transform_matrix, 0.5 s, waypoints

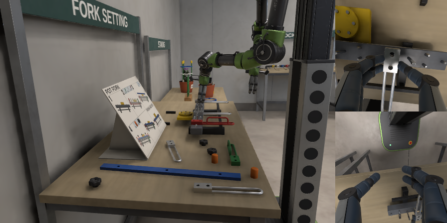R 119 -200 132, 10 10 -99, 0 100 10, 45, tips 0 -32 146, 12 30 147, -12 31 146. L 411 -86 102, 14 5 -99, 1 -100 -5, 24, tips 0 20 144, 12 -21 146, -12 -21 145. Base. Camera 368 1350 396, 16 -96 -24, -99 -16 -4
right matrix: -0.995 -0.005 0.101 0.119 0.005 0.995 0.099 -0.200 -0.101 0.099 -0.990 0.132; gripper: 0.045; thumb: 0.000 -0.032 0.146; index: 0.012 0.030 0.147; middle: -0.012 0.031 0.146
left matrix: 0.989 0.010 0.145 0.411 0.003 -0.999 0.047 -0.086 0.145 -0.046 -0.988 0.102; gripper: 0.024; thumb: 0.000 0.020 0.144; index: 0.012 -0.021 0.146; middle: -0.012 -0.021 0.145
base: 0.000 0.000 0.000

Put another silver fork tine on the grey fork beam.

right matrix: -0.995 -0.005 0.101 0.118 0.005 0.995 0.098 -0.200 -0.101 0.098 -0.990 0.132; gripper: 0.046; index: 0.012 0.031 0.147; middle: -0.012 0.030 0.146
left matrix: 0.991 0.016 0.136 0.412 0.011 -0.999 0.042 -0.087 0.137 -0.040 -0.990 0.078; gripper: 0.009; thumb: 0.000 0.001 0.136; index: 0.012 -0.002 0.139; middle: -0.012 -0.003 0.139
